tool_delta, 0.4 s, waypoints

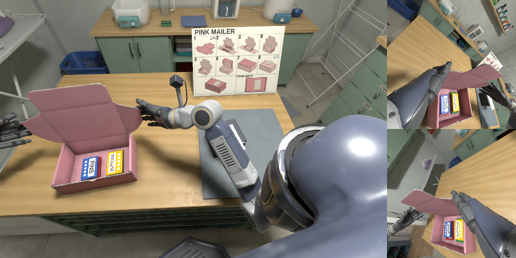R -184 420 342, -91 22 -36, -25 41 88, 29, tips 55 104 75, 27 144 97, 4 153 102, -18 145 98, -40 123 85. L -483 418 290, 97 22 5, 14 -41 -90, 28, tips 56 -104 74, 27 -141 100, 5 -154 102, -18 -145 97, -39 -121 88. Base. Head -32 52. Camera 1471, 0 79 61, 100 0 0

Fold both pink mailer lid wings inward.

R498486511496502501499t500500500i500500500m500500500r500500500l500500500 L495519509503501499501t500500500i500497496m500500500r500500500l500498497 B500500500 E500500
